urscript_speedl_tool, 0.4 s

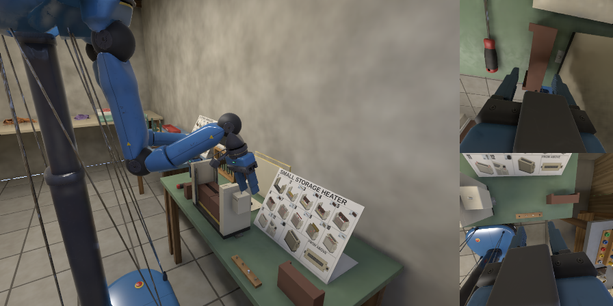R 65 372 728, 30 96 -2, 61 -21 -77, 47. L -201 588 1281, 0 100 0, 52 0 -86, 70. Base. Camera 708, 0 32 95, 100 0 0

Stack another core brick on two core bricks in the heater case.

speedl(in_tool([0.000, 0.000, 0.000, 0.00, 0.00, 0.00]), a=5) # right
rq_move(128) # right
speedl(in_tool([0.004, 0.000, 0.003, 0.00, 0.00, 0.00]), a=5) # left
rq_move(66) # left
set_base([0.000, 0.000, 0.000])
